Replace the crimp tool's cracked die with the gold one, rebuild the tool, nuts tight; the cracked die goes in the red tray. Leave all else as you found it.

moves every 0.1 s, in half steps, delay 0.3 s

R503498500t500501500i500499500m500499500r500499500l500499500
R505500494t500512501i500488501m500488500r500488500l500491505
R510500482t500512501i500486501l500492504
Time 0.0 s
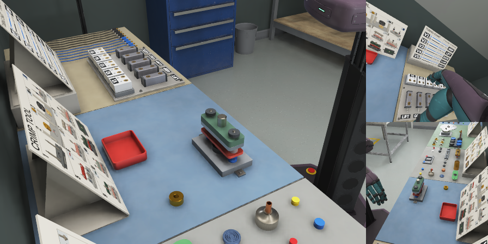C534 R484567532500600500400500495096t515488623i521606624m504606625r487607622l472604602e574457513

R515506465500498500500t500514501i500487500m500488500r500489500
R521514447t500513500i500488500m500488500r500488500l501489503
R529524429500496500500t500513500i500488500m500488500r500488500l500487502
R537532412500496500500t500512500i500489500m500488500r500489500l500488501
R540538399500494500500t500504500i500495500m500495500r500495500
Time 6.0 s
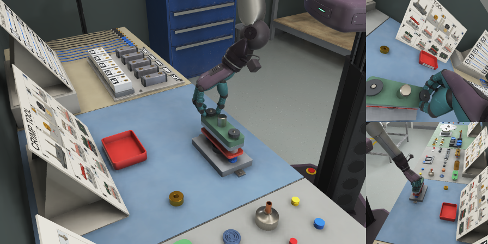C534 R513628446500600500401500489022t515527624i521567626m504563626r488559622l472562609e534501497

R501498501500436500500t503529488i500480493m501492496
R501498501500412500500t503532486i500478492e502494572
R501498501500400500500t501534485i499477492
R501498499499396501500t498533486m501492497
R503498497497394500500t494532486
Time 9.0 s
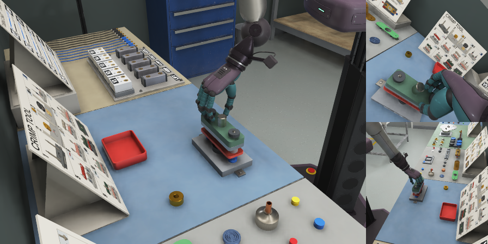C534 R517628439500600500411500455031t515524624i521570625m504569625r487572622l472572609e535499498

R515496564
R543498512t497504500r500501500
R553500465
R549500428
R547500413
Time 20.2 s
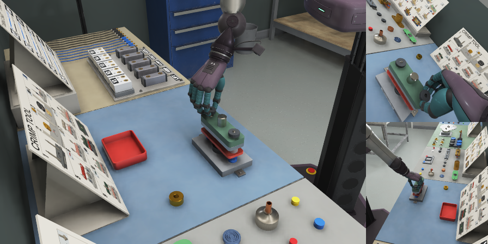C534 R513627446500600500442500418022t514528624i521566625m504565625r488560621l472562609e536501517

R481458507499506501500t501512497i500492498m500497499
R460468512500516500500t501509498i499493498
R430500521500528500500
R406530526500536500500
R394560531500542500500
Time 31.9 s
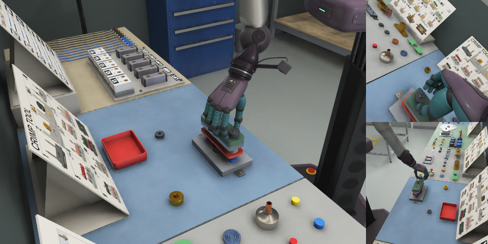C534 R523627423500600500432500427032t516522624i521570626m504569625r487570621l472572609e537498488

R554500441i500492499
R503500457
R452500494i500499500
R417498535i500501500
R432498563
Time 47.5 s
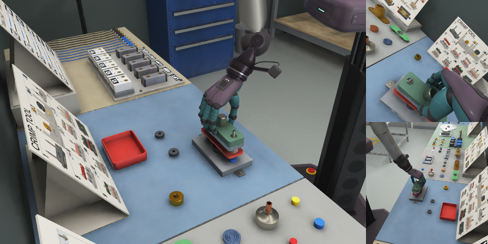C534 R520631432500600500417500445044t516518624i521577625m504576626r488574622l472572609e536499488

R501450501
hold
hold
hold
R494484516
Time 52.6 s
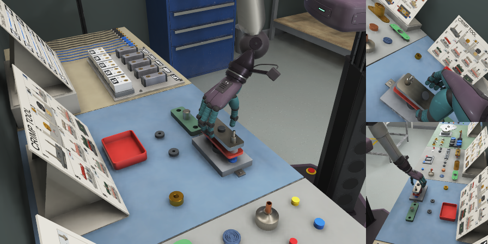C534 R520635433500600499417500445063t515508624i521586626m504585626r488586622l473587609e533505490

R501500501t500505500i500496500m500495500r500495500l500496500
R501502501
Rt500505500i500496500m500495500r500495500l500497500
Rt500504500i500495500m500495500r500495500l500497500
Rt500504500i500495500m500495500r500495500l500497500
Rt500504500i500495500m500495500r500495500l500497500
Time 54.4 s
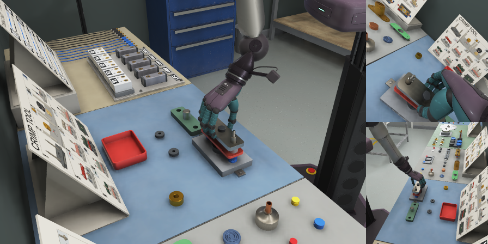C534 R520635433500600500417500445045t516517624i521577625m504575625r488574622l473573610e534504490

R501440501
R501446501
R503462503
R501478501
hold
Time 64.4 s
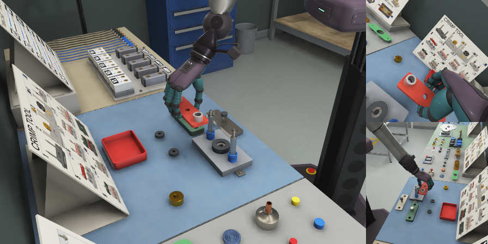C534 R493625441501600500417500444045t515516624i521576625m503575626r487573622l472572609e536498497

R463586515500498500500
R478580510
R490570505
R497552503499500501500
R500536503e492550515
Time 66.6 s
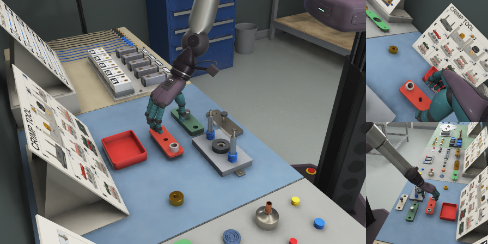C534 R485635443500600500424500436065t515506624i521586625m504587626r487587622l473586609e531509503

R606456472500480500500
R598496475499480499500
R584536479500480497500
R563574484500480497500e465578506
R546600488500480500500e457606509
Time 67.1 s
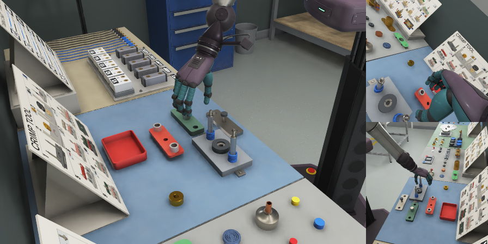C534 R508618436499600500435500424064t515507624i521586625m504587626r487587622l473589609e539491504

R529606494500482500500e458616516
R518600498499484501500
R510584501500486500500
R507570501500488500500
R503552500
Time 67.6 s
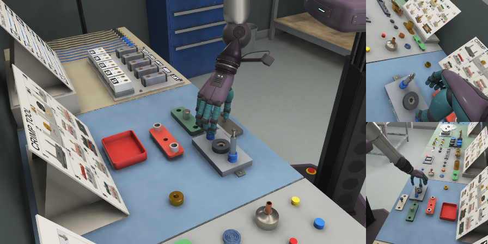C534 R519635433500600500447500415064t515507624i521586625m504587626r487587622l473589609e531510506

R501536501
R501520501
R500508503499500501500
hold
R501498501
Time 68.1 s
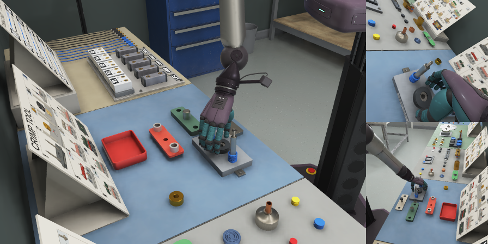C534 R520647433501600500452501412064t515507624i521586625m504587626r487587622l473589609e529521507

hold
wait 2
R501500501t500505500i500494500m500495500r500496500l500497500
hold
R501502501i500494500m500495500r500496500l500497500
Rt500504500i500495500m500495500r500495500l500497500
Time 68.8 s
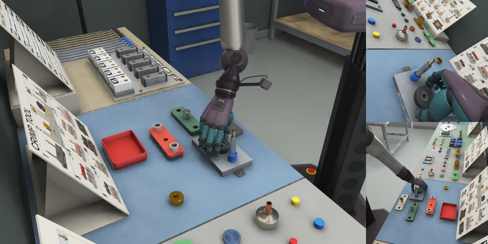C534 R520648433500600500452500412064t515508624i521586625m504587626r487587622l473589609e529523507

Rt500504500i500495500m500494500r500495500l500496500
Rt500504500i500495500m500494500r500495500
Rt500499500i500501500m500494500r500495500l500497500
Rm500494500r500494499l500497500
Rt500504500i500498500m500499500r500494499l500492500
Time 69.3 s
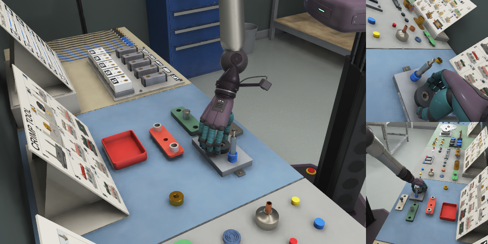C534 R520649433500600500452500412049t515514625i521578625m504578626r487580622l473583610e528523507

Rt500512499i500494500m500499499
Rt501519497i500491499m501497498
R501496501t501518497i500491499m501495498
R501486501t501518497i500489498m500493498r500498500l500498500
R501472501
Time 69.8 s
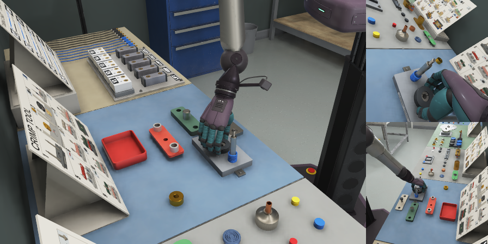C534 R520649433500600500452500412046t515515625i521577625m504575626r487572621l473574610e528523507

R497452497
R491438492
R470438476
R451454459
R426486439
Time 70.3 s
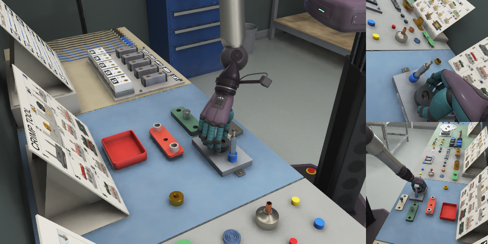C534 R519644433500600500452500412045t515516624i521577625m503575625r487570621l473571610e529517506

R414514428
R417540431
R432554444
R454562461
R472560480
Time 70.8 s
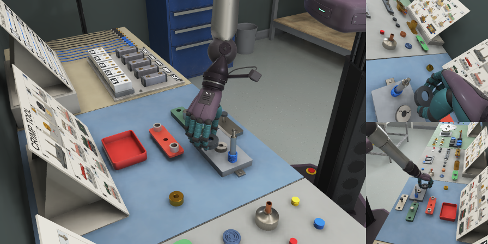C534 R507640422500600500452500412045t515516624i521577625m503575625r487569621l473571610e530516494

R488550492
R496536499
R500520500
hold
hold
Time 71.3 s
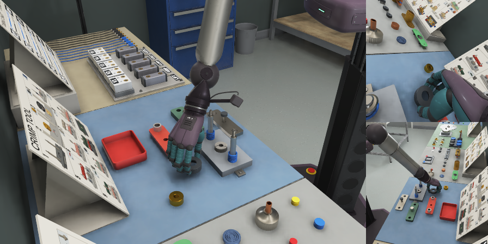C534 R498651415500600500452500412045t515516624i521577625m503575625r487569621l473571610e529527489

hold
Rt502513498i499492499m501495499
R501496501t501505500i500497500m500498500
R501488501t500499500i500501500m500501500r500501500l500501500
R503476503t499497500i500503500m500503500r500504500l500504500
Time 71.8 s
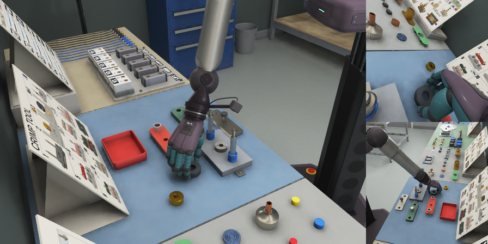C534 R498654415500600500452500412045t515516624i521577625m504575625r487569621l473571610e529531489

R506458505t500495500i500505500m500505500r500506500l500506500
R513444512t500491500i500509500m500510500r500515500l500514500
R530438527t500494500i500506500r500513500
R550442543r500509500
R572458560l500503499
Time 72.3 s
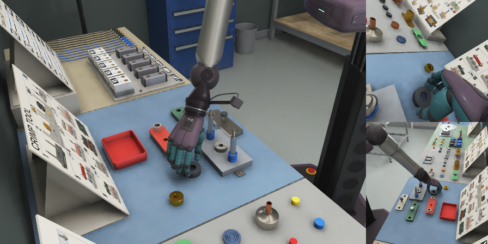C534 R499648415500600500452500412058t515510625i521583626m503581626r487578621l473580610e529525489

R586476569e501470568
R586498566t500501500e498492571
R575514560l500501500
R556530545
R538538529
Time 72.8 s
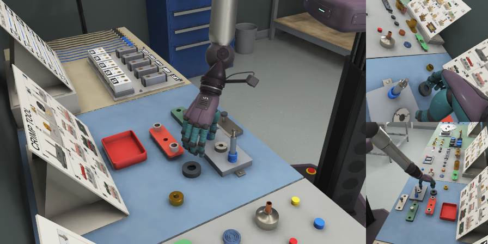C534 R512641426500600500452500412065t515507625i521586626m503586625r487586621l472588609e530515501

R521538516
R510530509
R504518504
hold
hold
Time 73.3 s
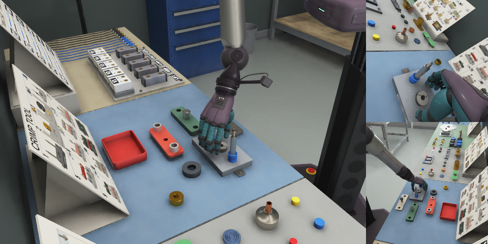C534 R520647432500600500452500412064t515507625i521586626m503586625r487586621l472589609e529521507

hold
R501500501t500504500i500496500m501495500r500495500l500494500
R501502501
Rt500504500i500495500m500495500r500495500l500495500
Rt500504500i500495500m500495500r500495500l500495500
Rt500504500i500495500m500495500r500495500l500495500
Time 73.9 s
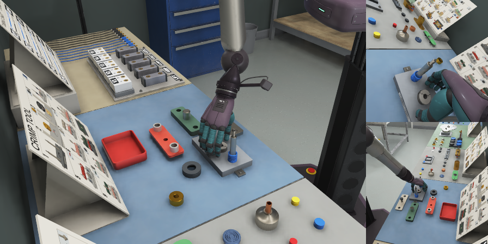C534 R520649433500600500452500412058t515510625i521583626m504582626r487583621l473584609e528524507

Rt500504500i500495500m500495500r500495500l500495500
Rt500504500i500495500m500495500r500495500l500495500
Rt500504500i500495500m500495500r500495500l500495500
Rt500505500i500494500m500495500r500495500l500495500
Rt500505500i500494500m500495500r500495500l500495500
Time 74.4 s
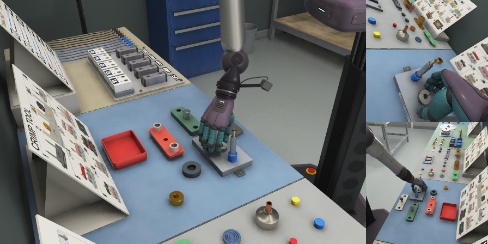C534 R520649433500600500452500412047t515514625i521577626m504576625r487576621l472577609e528524507

Rt500506500i500494500m500495500r500495500l500495500
Rt500506500i500494500m500495500r500495500l500495500
Rt500506500i500494500m500495500r500495500l500495500
Rt500506500i500499500m500497500r500495500l500495500
Rt500505499i500496499m500499499r500495500
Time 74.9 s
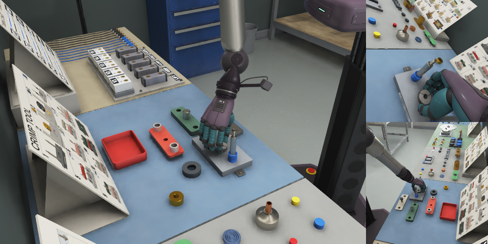C534 R520649433500600500452500412032t515521625i521569626m504568626r487567621l472568609e528524507

Rt501511497i500494498m500498498
Rt501515496i500490497m500496498
R501498501m500495498
R501488501t501514497i499490498m500494499l500499500
R501474501
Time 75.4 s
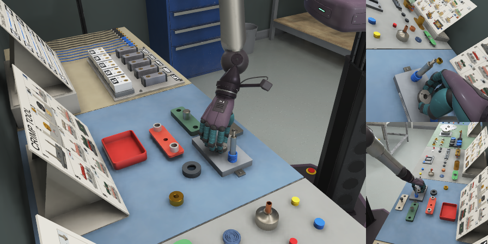C534 R520649433500600500452500412028t515524624i521567626m504567625r487561621l472563609e528524507

R499452501500506500500t501510498i499493498m500495499
R493432502500512500500
R480412501500518500500
R460404499500522500500t500513497i500492498
R430412496500526500500t500514497i499491498m501495498
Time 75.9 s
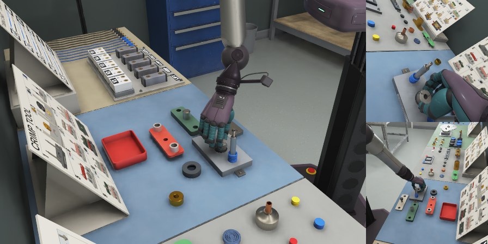C534 R520643433500600500450500414028t515524624i521567626m503567626r487560621l472562609e529517506

R404434496500528500500t500515497
R381464495500528500500i499491498
R369490495500528500500
R365514494500528500500m500494498
R368528494501530501500
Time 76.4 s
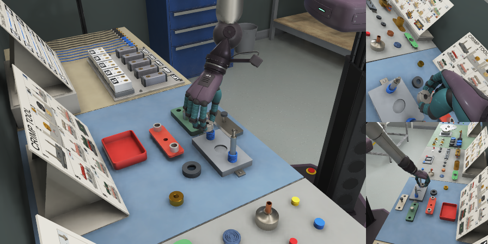C534 R505628432500600500435500424027t515524625i521567626m504567626r487560621l472562609e534501499

R368536494500530503500
R372540495500530503500
R379540496500528503500
R392538497500524503500
R408532498500522503500
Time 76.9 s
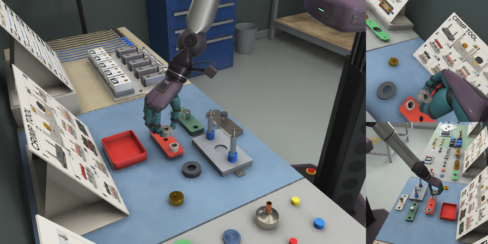C534 R476633430501600500420501439027t515525625i521566626m504567626r487560621l472562609e533509484

R423528498500518503500
R443524497500514500500
R462520498500510500500
R479512500
R490504502500504503500
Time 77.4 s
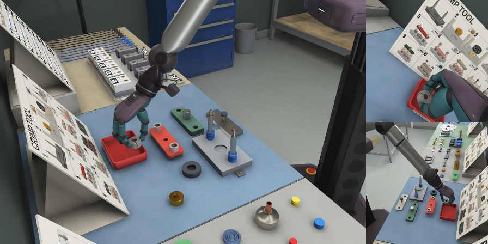C534 R458640429500600500413500451027t515525625i521566626m504567626r487560621l472562609e534521471

hold
hold
hold
R501510501
R500524500
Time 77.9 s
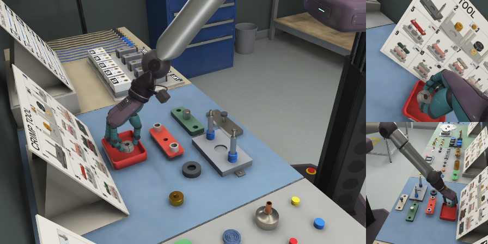C534 R454643429500600500411500455027t515525625i521566626m504567626r487560621l472562609e536528466

R500538500
R500540500
R501534501
R503524503
R503514503
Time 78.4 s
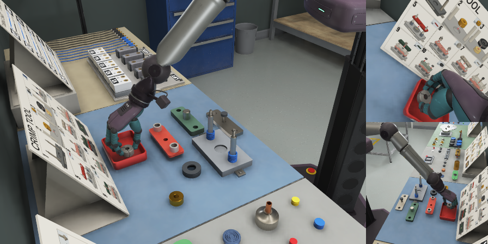C534 R454648428500600500411500455027t515525625i521566626m504567626r487560621l472562609e536534466

hold
hold
hold
Rt501507499i500495499m500497499
R503496503t500499500i500499500m500499500
R503488503t500498500i500502500m500502500r500502500l500502500
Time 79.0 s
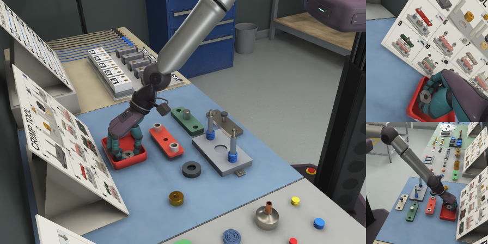C534 R454651428500600500411500455028t515524625i521566626m503567626r487560621l472562609e536537466

R503478503t500496500i500504500m500505500r500505500l500505500e504482493
R501458501500496500500t500492499i500511499m500511499r500516500l500513500
R506442497500492500500t500488499i500515499m500514499r500515500l500516500
R516434485500484500500t500491500i500511500r500515500l500514500
R532434467500478500500t500496500i500505500m501505500l501508500
R554450443500470500500l500505500
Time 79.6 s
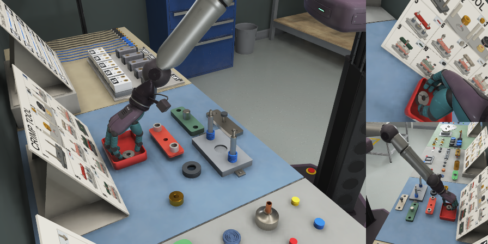C534 R454646428500600500412500453048t515515624i521578625m503578625r487574622l472575609e536532466

R571470424500466500500l500503500
R583494411499464499500
R587508406499462499500
R587520406499462499500
R586526411500464500500
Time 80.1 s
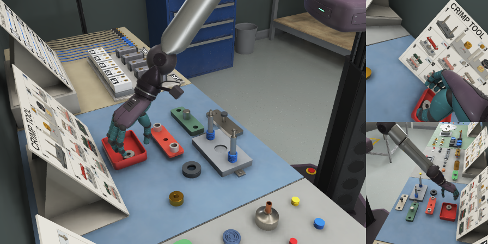C534 R464637416500600500423500436057t514511624i521582625m504583625r487582622l472585609e536521468

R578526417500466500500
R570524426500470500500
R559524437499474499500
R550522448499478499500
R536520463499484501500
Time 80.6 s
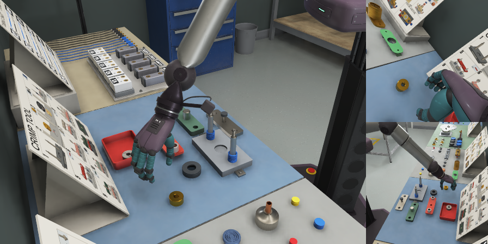C534 R481643398500600501442500419057t514511624i521582625m504583625r487582622l472585609e537525463

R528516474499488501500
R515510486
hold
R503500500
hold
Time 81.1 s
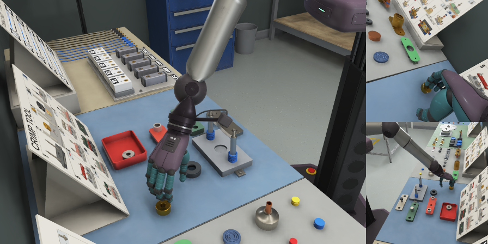C534 R489647389500600500452500412057t515511624i521582625m504583625r487582622l472585609e538530461

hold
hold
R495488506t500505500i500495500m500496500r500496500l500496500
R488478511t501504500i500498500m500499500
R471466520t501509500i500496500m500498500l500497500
